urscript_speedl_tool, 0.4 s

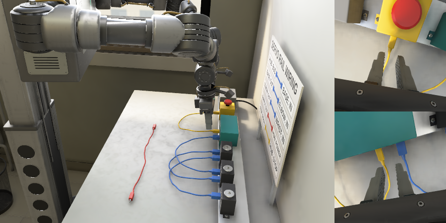R 166 607 970, 14 99 -2, -20 0 -98, 21. L 190 610 1124, 14 99 -2, -9 -1 -100, 21. Base. Camera 681, 1 50 87, 100 -1 0

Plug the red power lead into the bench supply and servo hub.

speedl(in_tool([-0.112, 0.227, -0.020, -0.13, -0.01, 0.90]), a=5) # right
rq_move(207) # right
speedl(in_tool([-0.142, 0.046, -0.024, 0.13, 0.00, -0.92]), a=5) # left
rq_move(207) # left
set_base([0.000, 0.000, 0.000])
